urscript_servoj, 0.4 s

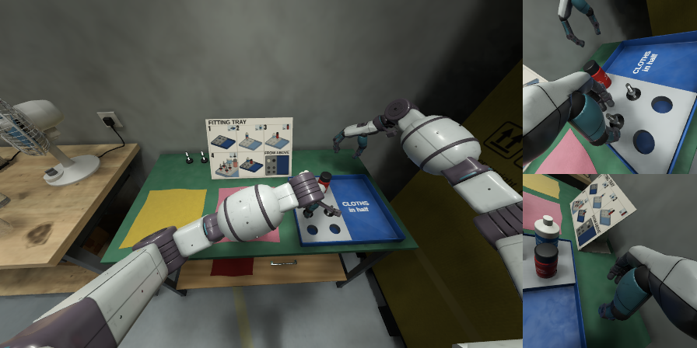R joints 66 51 -38 72 88 -72 -47, 794 -437 159, 0 1 -100, 61 79 0, 61, tips 21 17 153, 30 99 155, 6 99 155. L joints 58 11 -68 109 19 -84 44, 548 -222 76, -1 0 -100, -84 54 0, 50, tips 22 -22 153, 34 -93 155, 9 -93 154. Torso joints 524. Base. Head -3 46. Camera 163 -4 680, 70 -3 -72, -5 -100 0
servoj([1.1567, 0.8897, -0.6684, 1.2549, 1.5340, -1.2621, -0.8152]) # right
rq_move(124) # right
set_thumb([0.021, 0.017, 0.153]) # right
set_index([0.030, 0.099, 0.155]) # right
set_middle([0.006, 0.099, 0.155]) # right
servoj([1.0093, 0.1923, -1.1852, 1.9042, 0.3396, -1.4657, 0.7608]) # left
rq_move(147) # left
set_thumb([0.022, -0.022, 0.153]) # left
set_index([0.034, -0.093, 0.155]) # left
set_middle([0.009, -0.093, 0.154]) # left
set_torso([0.524])
set_base([0.000, 0.000, 0.0000])
set_head([-0.0483, 0.8001])

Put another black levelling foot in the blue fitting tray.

set_thumb([0.022, 0.018, 0.153]) # right
set_middle([0.006, 0.098, 0.155]) # right
servoj([1.1129, 0.1507, -1.1144, 1.9799, 0.4382, -1.6345, 0.7651]) # left
set_head([-0.0493, 0.7996])
